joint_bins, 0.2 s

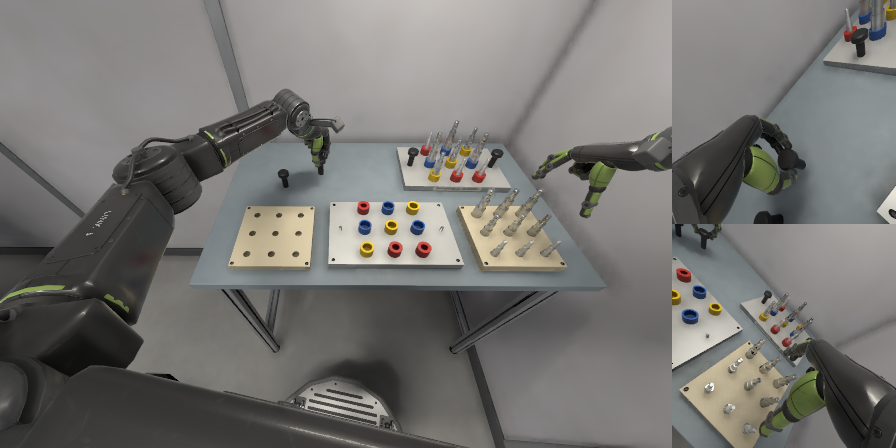R joints 63 60 -41 84 79 -76 -10, 558 -382 192, 0 0 -100, 91 42 0, 96, tips 15 -12 123, 24 105 124, 6 106 125, -10 40 66, -22 39 60. L joints 80 24 -80 54 64 -55 25, 705 174 97, 1 0 -100, -99 16 -1, 27, tips 15 -25 124, 24 -67 125, 6 -67 125, -10 -40 62, -21 -39 56. Torso joints 436. Base. Camera 100 13 550, 62 12 -77, 18 -98 0

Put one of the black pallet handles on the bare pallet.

128 128 128 128 128 128 128 255 128 128 128 128 128 128 128 128 128 128 128 128 128 128 128 132 125 128 150 119 115 149 33 128 126 127 128 129 127 128 128 128 128 128 127 128 128 127 128 128 128 128
